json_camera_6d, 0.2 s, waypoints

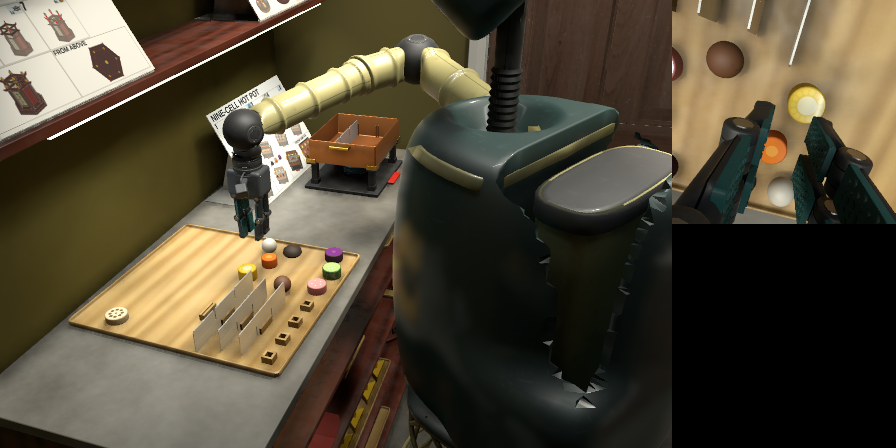R -183 8 1453, 3 88 47, -93 -15 34, 26. Base. Camera 828, -3 -88 -47
{"arm": {"position": [-0.183, 0.008, 1.453], "rotation": [-0.368, 0.451, -0.813, -0.929, -0.148, 0.339], "gripper": 0.026}, "base": [0.000, 0.000, 0.000]}

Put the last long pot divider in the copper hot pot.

{"arm": {"position": [-0.201, 0.039, 1.411], "rotation": [-0.367, 0.447, -0.816, -0.930, -0.148, 0.337], "gripper": 0.026}, "base": [0.000, 0.000, 0.000]}
